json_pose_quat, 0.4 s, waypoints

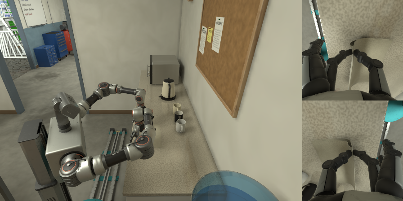R 525 32 969, 6 -2 -100, -92 38 -6, 0, tips 0 -10 144, 23 79 145, 0 7 146, -23 78 145. L 624 267 970, 7 -2 -100, 92 -38 7, 0, tips 0 11 144, 23 -78 145, 0 -6 146, -23 -87 141. Base. Camera 200 -967 1877, 33 81 -48, 92 -38 0
{"right": {"position": [0.525, 0.032, 0.969], "rotation": [0.017, -0.557, 0.830, -0.026], "gripper": 0.000, "thumb": [0.000, -0.010, 0.144], "index": [0.023, 0.079, 0.145], "middle": [0.000, 0.007, 0.146], "ring": [-0.023, 0.078, 0.145]}, "left": {"position": [0.624, 0.267, 0.970], "rotation": [0.026, 0.830, 0.557, 0.022], "gripper": 0.000, "thumb": [0.000, 0.011, 0.144], "index": [0.023, -0.078, 0.145], "middle": [0.000, -0.006, 0.146], "ring": [-0.023, -0.087, 0.141]}, "base": [0.000, 0.000, 0.000]}

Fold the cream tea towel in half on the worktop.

{"right": {"position": [0.495, 0.045, 0.932], "rotation": [0.002, -0.557, 0.831, -0.003], "thumb": [0.000, 0.014, 0.129], "middle": [0.000, -0.030, 0.119]}, "left": {"position": [0.592, 0.280, 0.933], "rotation": [0.000, 0.831, 0.557, 0.006], "thumb": [0.000, -0.015, 0.129], "middle": [0.000, 0.032, 0.118], "ring": [-0.023, -0.089, 0.140]}}
